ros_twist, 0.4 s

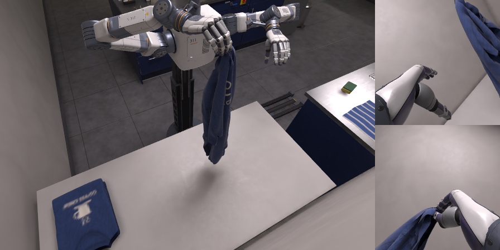R 559 -172 818, 69 32 -64, 59 27 76, 0, tips 17 48 121, 17 62 126, 4 55 124, -12 51 122, -28 53 109. L 501 148 622, 52 -24 -82, -74 35 -57, 96, tips 15 12 123, 21 -106 124, 4 -106 125, -13 -107 122, -28 -104 102. Base. Camera 997 -526 1183, -52 27 -81, 46 89 0

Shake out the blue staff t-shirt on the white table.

right_twist: {linear: {x: -0.001, y: -0.001, z: 0.003}, angular: {x: 0.00, y: 0.00, z: 0.00}}
right_gripper: {position: 0.000}
right_thumb: {thumb_x: 0.000, thumb_y: 0.000, thumb_z: 0.000}
right_index: {index_x: 0.000, index_y: 0.000, index_z: 0.000}
right_middle: {middle_x: 0.000, middle_y: 0.000, middle_z: 0.000}
right_ring: {ring_x: 0.000, ring_y: 0.000, ring_z: 0.000}
right_little: {little_x: 0.000, little_y: 0.000, little_z: 0.000}
left_twist: {linear: {x: 0.000, y: 0.000, z: 0.000}, angular: {x: 0.00, y: 0.00, z: 0.00}}
left_gripper: {position: 0.096}
left_thumb: {thumb_x: 0.000, thumb_y: 0.000, thumb_z: 0.000}
left_index: {index_x: 0.000, index_y: 0.000, index_z: 0.000}
left_middle: {middle_x: 0.000, middle_y: 0.000, middle_z: 0.000}
left_ring: {ring_x: 0.000, ring_y: 0.000, ring_z: 0.000}
left_little: {little_x: 0.000, little_y: 0.000, little_z: 0.000}
cmd_vel: {linear: {x: 0.000, y: 0.000}, angular: {z: 0.000}}
